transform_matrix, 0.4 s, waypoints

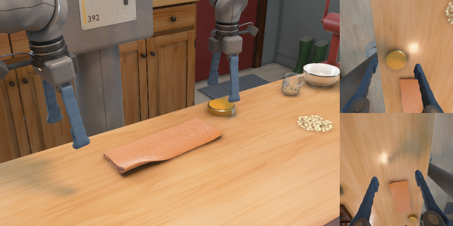R 402 -293 136, 0 8 -100, -100 3 0, 112. L 360 204 71, 0 0 -100, 96 -29 0, 112. Camera 1115 -589 548, -70 55 -46, 62 78 -1
right matrix: -0.029 -1.000 0.002 0.402 -0.996 0.029 0.085 -0.293 -0.085 0.001 -0.996 0.136; gripper: 0.112
left matrix: 0.288 0.958 -0.003 0.360 0.958 -0.288 -0.003 0.204 -0.003 -0.002 -1.000 0.071; gripper: 0.112

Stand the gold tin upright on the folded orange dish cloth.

left matrix: 0.287 0.958 -0.003 0.361 0.958 -0.287 -0.002 0.203 -0.003 -0.003 -1.000 0.022
